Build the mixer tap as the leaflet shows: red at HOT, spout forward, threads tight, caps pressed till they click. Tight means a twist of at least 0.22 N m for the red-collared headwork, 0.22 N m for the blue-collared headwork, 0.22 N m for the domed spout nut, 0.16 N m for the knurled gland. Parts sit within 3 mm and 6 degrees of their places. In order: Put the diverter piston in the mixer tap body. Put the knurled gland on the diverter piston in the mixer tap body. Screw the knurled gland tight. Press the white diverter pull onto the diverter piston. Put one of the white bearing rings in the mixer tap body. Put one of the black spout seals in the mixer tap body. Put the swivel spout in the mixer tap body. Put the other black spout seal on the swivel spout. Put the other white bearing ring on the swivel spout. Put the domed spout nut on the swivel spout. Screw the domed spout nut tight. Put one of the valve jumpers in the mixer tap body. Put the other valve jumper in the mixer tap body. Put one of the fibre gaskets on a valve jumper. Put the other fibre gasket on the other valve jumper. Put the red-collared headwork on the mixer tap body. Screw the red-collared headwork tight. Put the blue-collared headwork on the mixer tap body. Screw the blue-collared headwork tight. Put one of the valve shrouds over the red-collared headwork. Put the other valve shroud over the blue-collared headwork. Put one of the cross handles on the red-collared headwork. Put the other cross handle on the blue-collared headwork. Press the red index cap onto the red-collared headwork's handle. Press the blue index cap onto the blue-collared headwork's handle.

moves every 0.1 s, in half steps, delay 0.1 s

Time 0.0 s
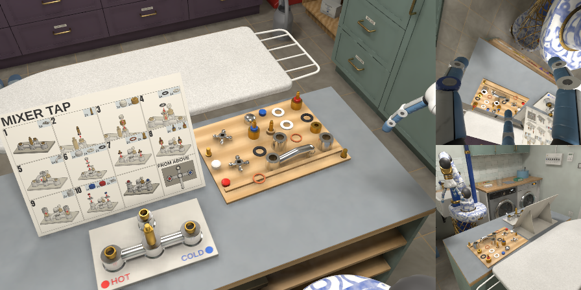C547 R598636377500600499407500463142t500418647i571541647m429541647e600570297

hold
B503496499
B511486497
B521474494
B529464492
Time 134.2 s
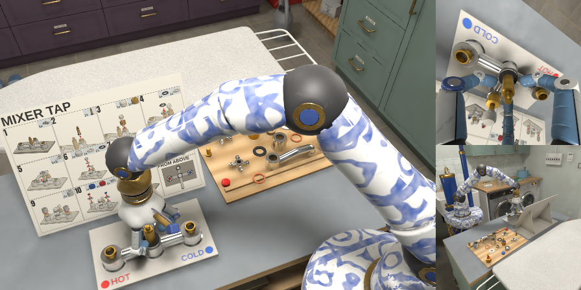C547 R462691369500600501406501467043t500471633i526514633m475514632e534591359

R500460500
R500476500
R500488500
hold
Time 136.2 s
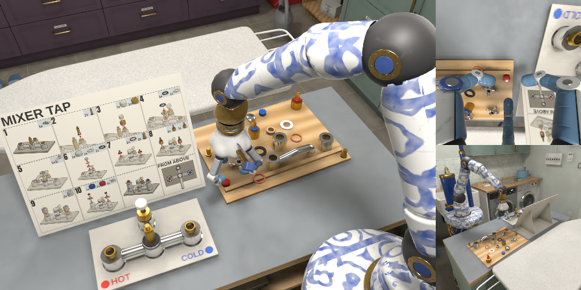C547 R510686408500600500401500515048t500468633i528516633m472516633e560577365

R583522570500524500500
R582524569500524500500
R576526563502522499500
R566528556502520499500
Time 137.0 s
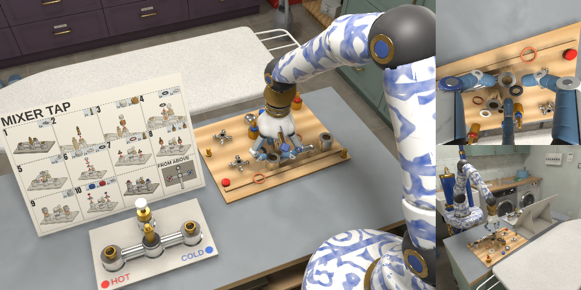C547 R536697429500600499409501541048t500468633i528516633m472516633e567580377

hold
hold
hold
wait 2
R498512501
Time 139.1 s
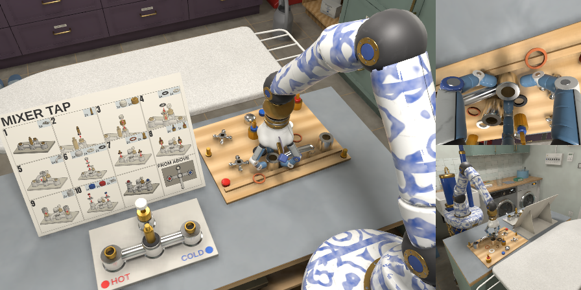C547 R536705430501600500409501542042t500471633i525514633m475515633e565584381

Rt500506500i495498500m504497500
Ri495498500m504497500
Rt500499500i499500500m501500500
Rt500504497i493495496m507496496
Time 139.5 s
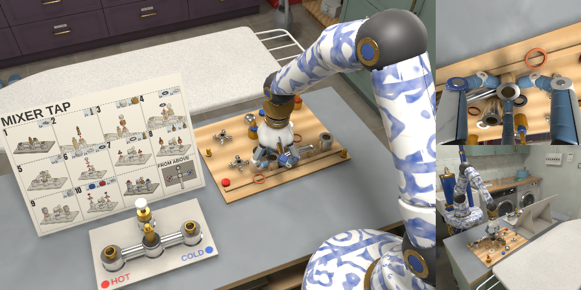C547 R536705430501600500409501542034t500475633i521513633m478512633e565584381

Rt500509493i486491490m514492490
Rt500514491i481489486m519489486
Rt500513493m517490488
R500496500i483490488
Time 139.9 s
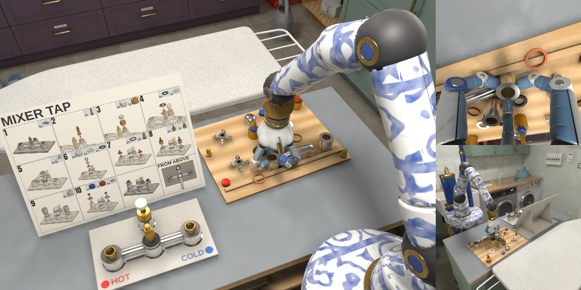C547 R536706430501600500409501542031t500476632i520512632m480511631e564584381

R500492500
R500488500
R502482499
R500476500
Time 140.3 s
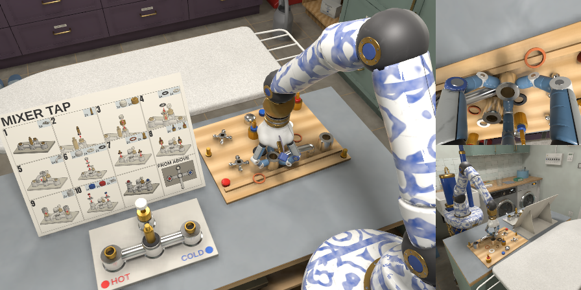C547 R536704430501600500409501542031t500476632i520511632m480511631e565584381

R500472500
R500474500
R500478500
R500484500
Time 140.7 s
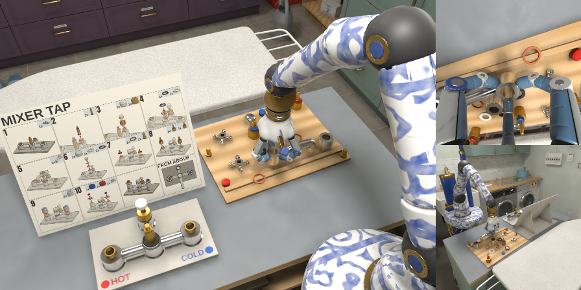C547 R536699430501600500409501542031t500476632i520511632m480511631e566582378

hold
hold
R500498500
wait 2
R491484491500506500500
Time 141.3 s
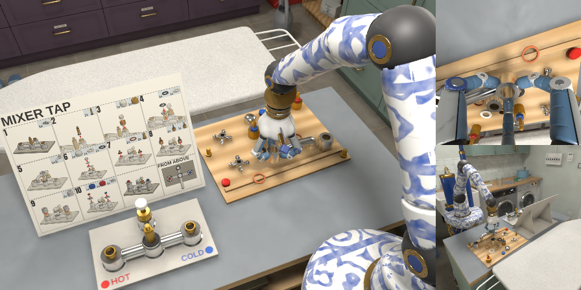C547 R536698430501600500409501542031t500476632i520511632m480511631e567581378

R477470479500514500500
R459464463502524499500
R442464451500532497500
R428466441499540498500
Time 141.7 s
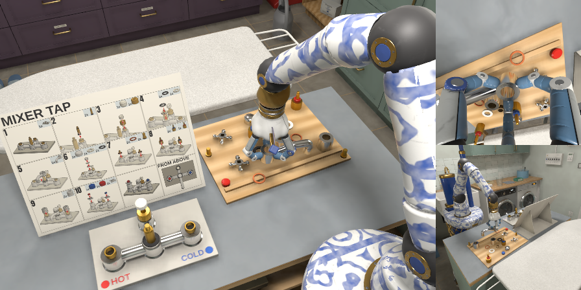C547 R530692424501600501415500553031t500476632i520511632m480511631e566579373

R423468435499544498500
R419470433500546500500
R419472430500546500500
R419474430500548500500
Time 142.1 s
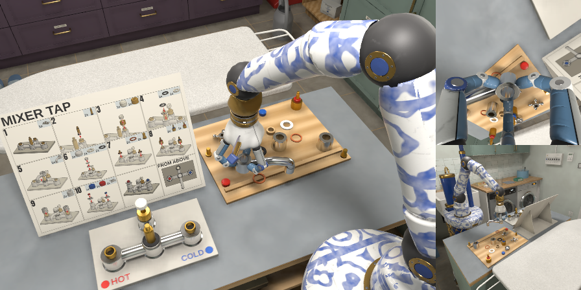C547 R513686411501600500436500577031t500476632i520511632m480511631e560576365

R419474430500548500500
R419474433498546501500
R419476433497546500500
R421478432499548498500t500513492
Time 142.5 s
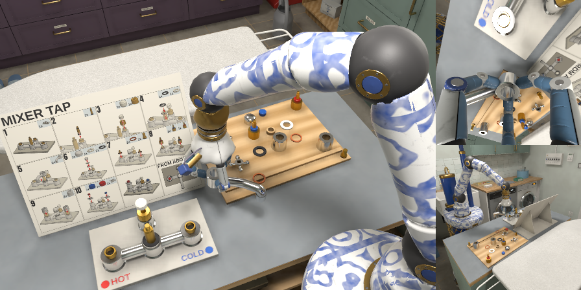C547 R496681397501600500466500594031t500476632i520511632m480511631e554576357

R419480430500548500500i483491489m516490490
R418480431500546500500
R418482431498546501500
R422486433498546501500
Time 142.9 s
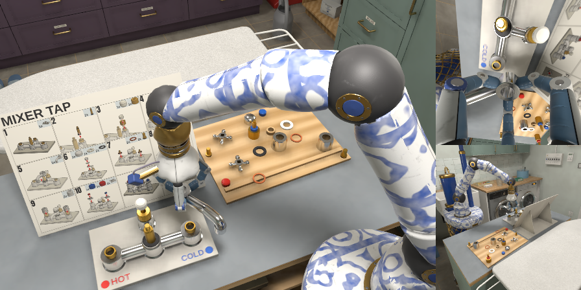C547 R479677383502600500500500600031t500476632i520511632m480511632e546579352

R427490437498542501500
R441502449500534500500
R456514463500526500500
R477524479498514501500
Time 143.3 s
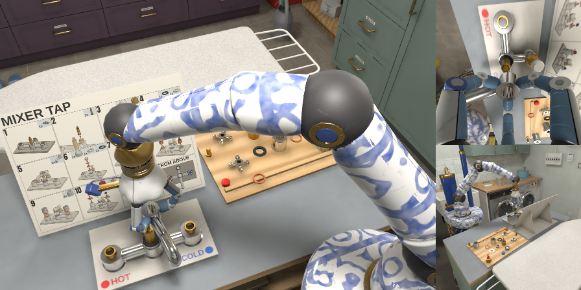C547 R465676371502600500528500596031t500476632i520511632m480511632e537584347

R492528493
R500518500
R501504502
R503498500500500500500
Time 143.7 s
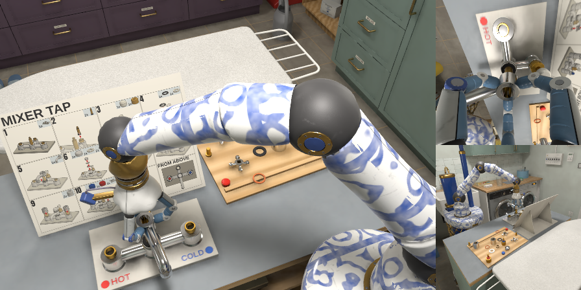C547 R462681369501600499531500595031t500476632i520511632m480511632e533587346

hold
hold
R500498500498500501500
hold
hold
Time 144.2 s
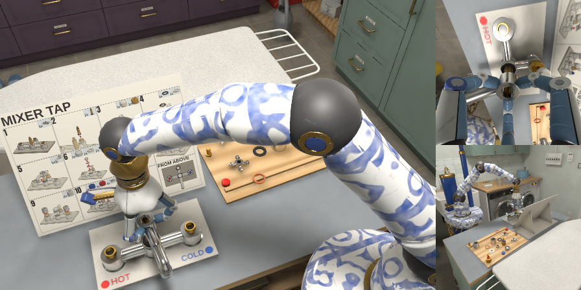C547 R463681369501600500532500595031t500476632i520511632m480511632e533587346

R500500500499502498500
R500504500m516489489
R500506500499502498500
R500506500
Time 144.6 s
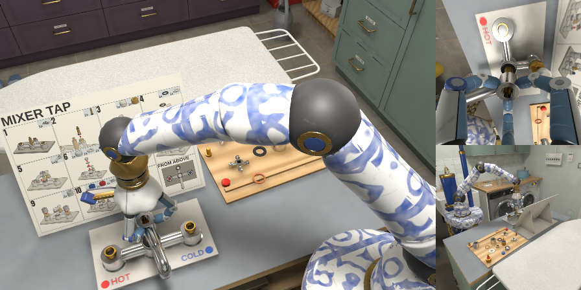C547 R462681369501600499532500595031t500476632i520511632m480511632e533587346

R500506500
R503506500
R503506500
R500506500498500501500
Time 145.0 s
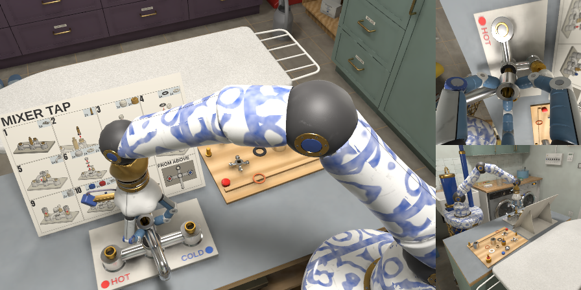C547 R463683369501600499533500594031t500476632i520511632m480511632e532588346

hold
hold
hold
R500506500
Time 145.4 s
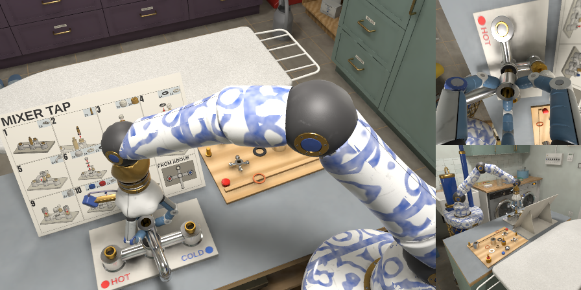C547 R463684369501600499533501594031t500476632i520511632m480511632e532588347

R500514500
R500524500
R500526500
R500526500
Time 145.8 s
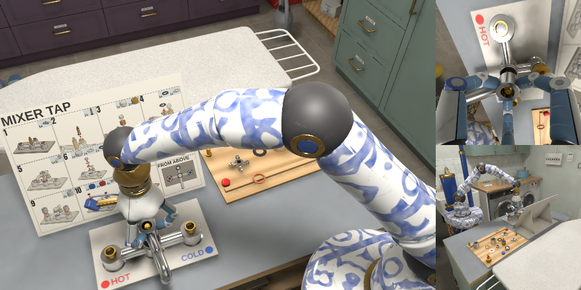C547 R463688369501600499533501594031t500476632i520511632m480511632e531589347

R500526500
R500520500
R500512500
hold
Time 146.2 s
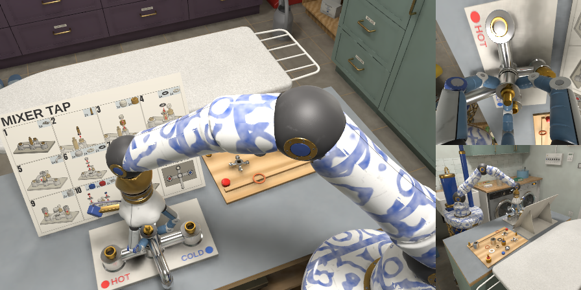C547 R463693369501600499533501594031t500476632i520511632m480511632e530591347

R500502500
Rt500513492i484490490
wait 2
Rt500507496i491495495m509494495
Rt500500501i499500500m501500500
Rt500499500i501500500m499500500
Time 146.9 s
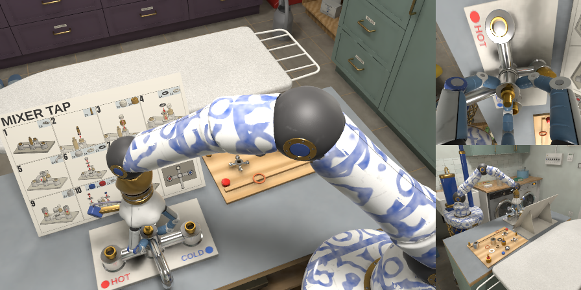C547 R463693369501600498533501594031t500476632i520511632m480511632e529591347

Rt500498500i501501500m499501500
Rt500498499i502501500m499501500
R500502500t500497500i502501500m498501500
Rt500497500i503502500m497502500
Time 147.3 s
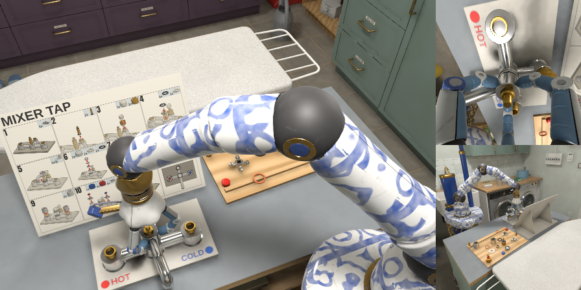C547 R463693369501600498533501594036t500473632i522512632m478512632e529591348

Rt500498500i502501500
Ri502501500
Rm499501500
R500494500i501501500
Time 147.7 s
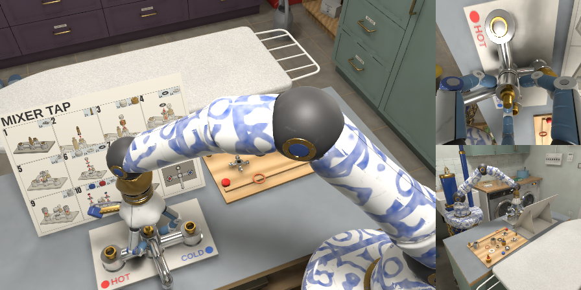C547 R463693369501600498533501594042t500470632i525514632m475514632e529591348

R502484499
R502470499
R500458500
R500456500
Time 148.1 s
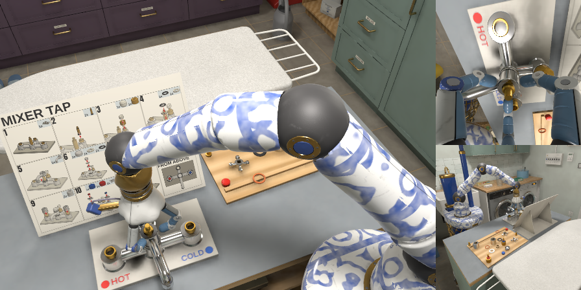C547 R463689369501600498533501594043t500470632i526515632m474514632e530590347

R500462500
R500472500
hold
hold
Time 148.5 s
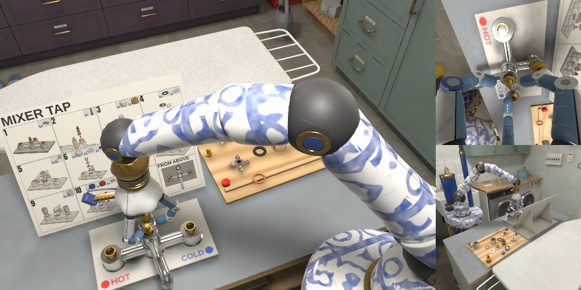C547 R463682369501600498533501594043t500470632i526515632m474514632e533588347

hold
R512490513500496500500t500498500i502501500m498501500
R526480528500490500500
R545482551500482500500
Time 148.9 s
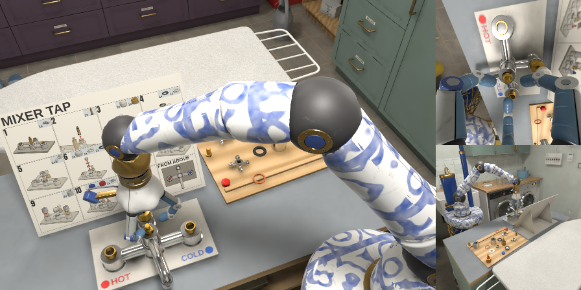C547 R464681371501600498531501595045t500469632i526515632m474515633e534587347

R559492568502476499500
R570500580502472499500e536480523
R574504585500470500500
R576506583500470500500
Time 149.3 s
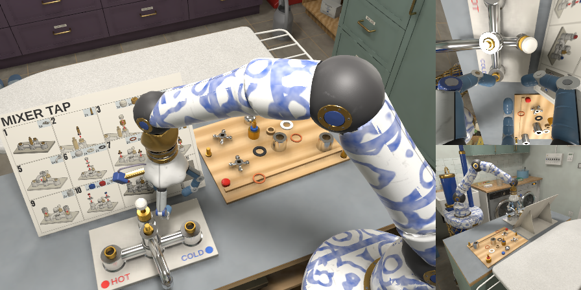C547 R477680385501600499513501599047t500468632i528516632m473515633e541583351

R575508586502470499500
R577510585502470499500
R575512586500470500500
R575514586500470500500
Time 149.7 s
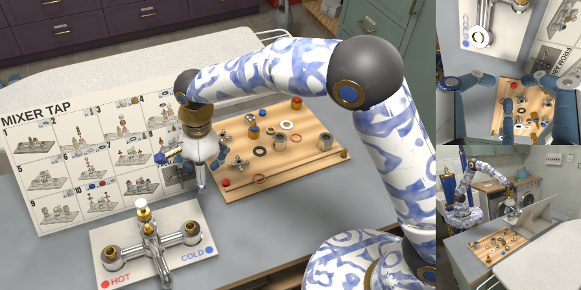C547 R493682403501600499491501600047t500468632i528516632m473515633e548580358

R574514585502470499500
R574514585502468499500
R577516585500468500500
R577518585501470502500
